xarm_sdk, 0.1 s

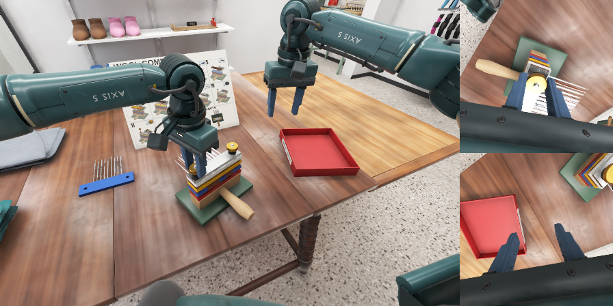R 538 -292 217, 0 0 -100, 14 99 0, 55. L 455 -41 154, 0 0 -100, 82 57 0, 29. Base. Camera 111 -23 488, 73 -21 -65, -28 -96 0
right.set_servo_cartesian([538.4, -292.4, 216.7, -179.9, -0.1, 171.7])
right.set_gripper_position(428)
left.set_servo_cartesian([454.5, -41.0, 153.9, 179.9, 0.2, 124.7])
left.set_gripper_position(223)
base.move(0.0, 0.0, 0.0)

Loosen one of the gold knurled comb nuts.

right.set_servo_cartesian([538.3, -292.5, 216.8, -179.8, -0.1, 171.8])
left.set_servo_cartesian([453.6, -40.8, 153.9, 179.9, 0.2, 152.9])
left.set_gripper_position(0)
base.move(-0.2, 0.1, 0.0)
